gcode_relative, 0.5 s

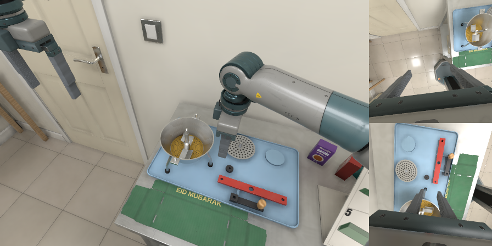R 589 -160 176, 1 0 -100, -100 3 -1, 44. L 495 297 354, 0 0 -100, 0 -100 0, 128. Base. Camera 223 -172 666, 63 24 -74, 34 -94 -2

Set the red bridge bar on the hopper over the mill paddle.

T1 G91 G1 X-17.1 Y-77.3 Z-67.3
T2 G91 G1 X-0.1 Y-0.4 Z0.2
